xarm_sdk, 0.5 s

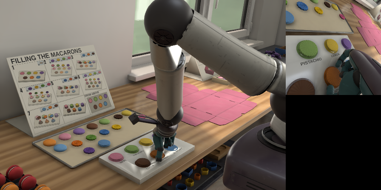R 457 -42 15, 0 0 -100, 63 -78 0, 29, tips 16 17 107, 16 78 107, 6 44 68, -10 41 61, -22 40 55. Camera -111 797 599, 57 -74 -34, -77 -63 7
arm.set_servo_cartesian([456.6, -42.1, 14.8, -179.8, 0.1, 39.0])
arm.set_gripper_position(258)
arm.move_thumb(15.7, 16.6, 107.5)
arm.move_index(15.9, 77.9, 107.3)
arm.move_middle(6.5, 43.6, 68.4)
arm.move_ring(-9.9, 40.8, 61.0)
arm.move_little(-21.7, 40.0, 55.5)

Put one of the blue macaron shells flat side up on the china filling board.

arm.set_servo_cartesian([505.8, -25.3, 45.9, -179.9, 0.2, 39.0])
arm.set_gripper_position(275)
arm.move_thumb(16.0, 14.8, 108.1)
arm.move_index(15.9, 78.9, 108.3)
arm.move_middle(6.5, 43.6, 72.6)
arm.move_ring(-9.9, 40.3, 63.6)
arm.move_little(-21.7, 40.0, 57.0)
